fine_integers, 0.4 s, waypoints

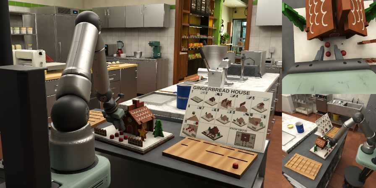R 557 169 69, 49 -6 -87, -11 -99 0, 32. Base. Camera -562 -598 525, 85 49 -20, 50 -87 1
55689,16934,6876,30028,-1614,8007,3226,0,0,0

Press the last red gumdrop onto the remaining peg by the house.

52489,8470,10705,30022,-1655,8007,3626,11,-13,1
